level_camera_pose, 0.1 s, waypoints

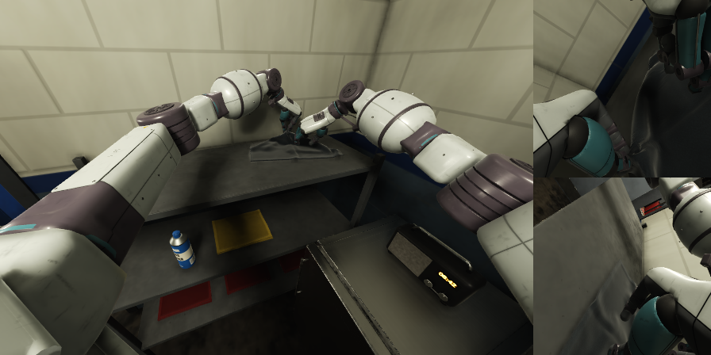R 170 296 742, -9 84 53, -99 -3 -12, 24, tips 21 27 153, 22 89 154, 9 54 92. L 106 277 887, -8 93 36, -98 -1 -18, 0, tips 20 -47 154, 25 -65 155, 9 -56 78. Head 25 33. Camera 1563, 0 54 84, 100 0 0
R542574436491584553401497488024t500500500i500500500m500500500 L527569472492593536402499482000t500500500i500500500m500500500 E500500

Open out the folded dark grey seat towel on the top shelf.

R537577435492584553400496492024m500501500 Lt505469487i506530486 E499500
